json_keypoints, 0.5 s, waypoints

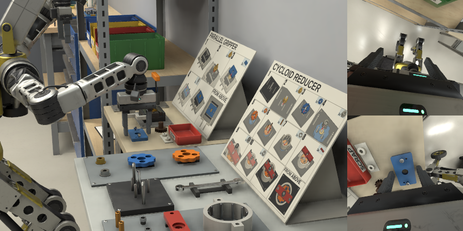R 339 -483 20, 0 0 -100, -99 14 0, 59. L 255 114 224, 0 0 -100, 0 -100 0, 110. Base. Camera -194 -2085 584, 36 89 -29, 92 -38 -1
{"right": {"points": [339.0, -483.2, 139.6, 378.1, -488.8, 19.5, 299.5, -477.8, 19.6]}, "left": {"points": [254.9, 113.7, 343.7, 254.9, 48.7, 223.7, 254.9, 178.7, 223.7]}, "base": [0.0, 0.0, 0.000]}

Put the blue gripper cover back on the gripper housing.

{"right": {"points": [339.1, -483.2, 133.1, 378.2, -488.7, 13.1, 299.6, -477.7, 13.2]}, "base": [-0.2, 0.1, 0.000]}
